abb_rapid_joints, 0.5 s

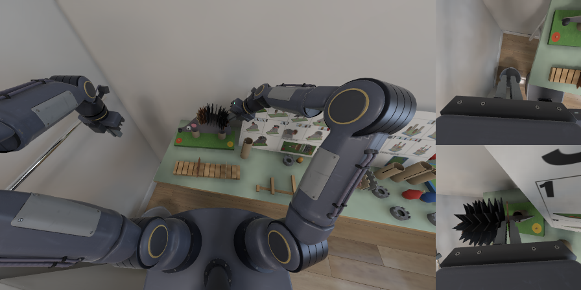R joints -13 34 -7 91 24 39 -3, 568 -59 174, 30 53 -79, -6 -82 -57, 6. L joints -1 4 -16 98 -25 63 -14, 416 400 240, 16 12 -98, -8 -99 -14, 7. Torso joints 479. Base. Head 0 54. Camera 45 1 682, 58 0 -82, 0 -100 0
T_ROB_R: MoveAbsJ [-12.8,33.5,-6.6,90.8,23.7,38.6,-2.8], vmax, fine, tool0;
T_ROB_R: g_MoveTo 6.3;
T_ROB_L: MoveAbsJ [-1.0,4.0,-16.4,97.8,-24.8,63.5,-13.9], vmax, fine, tool0;
T_ROB_L: g_MoveTo 7.4;
Set_torso [478.5];
Set_base [0.0,0.0,0.0];
Set_head [-0.1,54.5];

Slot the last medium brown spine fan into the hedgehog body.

T_ROB_R: MoveAbsJ [-20.8,21.3,-11.3,98.6,14.9,41.8,6.4], vmax, fine, tool0;
T_ROB_R: g_MoveTo 8.2;
T_ROB_L: g_MoveTo 8.7;
Set_base [0.0,0.1,0.0];
Set_head [-0.2,54.4];
